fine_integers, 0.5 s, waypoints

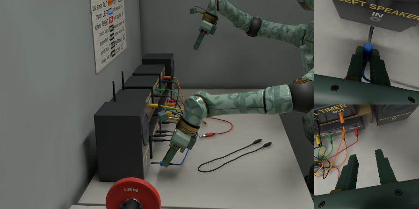R 612 -200 284, 44 3 -89, 7 -100 0, 30. L 620 516 48, 50 3 -87, 7 -100 0, 13. Base. Camera 366 1735 622, 21 -93 -30, -98 -21 -4
61232,-20004,28361,-30383,-1101,-7154,2976,61954,51614,4780,-30162,-1040,-8090,1276,0,0,0

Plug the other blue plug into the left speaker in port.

61232,-20032,28357,-30381,-1100,-7153,2976,62614,51373,4789,-30143,-1029,-8104,48,10,1,0
